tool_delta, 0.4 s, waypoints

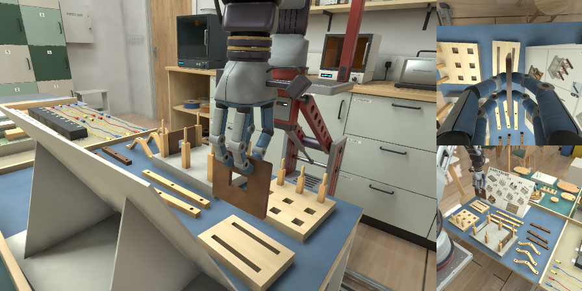R 41 164 365, 0 100 -1, -65 -1 -76, 1, tips 19 -8 146, 18 9 146, -18 9 146, -18 -9 146. Base. Camera 356, 1 36 93, 100 -3 0

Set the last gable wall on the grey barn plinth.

R446431448501500443499t500525485i500466478m500464475r500535476
